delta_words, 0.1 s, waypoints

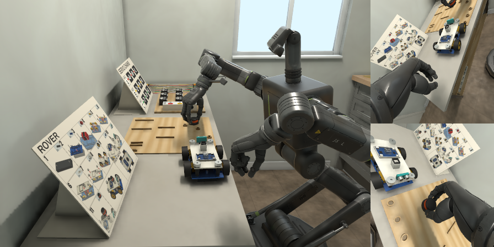R 35 428 1112, 1 100 0, -81 1 -58, 31, tips 15 23 124, 24 68 126, 6 69 126, -10 42 56, -22 41 51. L 168 400 642, 1 100 0, 78 0 -63, 5, tips 15 -36 124, 24 -56 125, 6 -57 125, -10 -40 66, -21 -39 59. Base. Camera 551, 0 38 93, 100 0 0

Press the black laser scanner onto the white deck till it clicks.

R right 12 up 15 near 68 ccw 17 close 14t502520495i499490498m500488495r500500500l500500500 L right 0 tipaway 0 close 1t500500500m500500500r499501500l500500499 B500500500
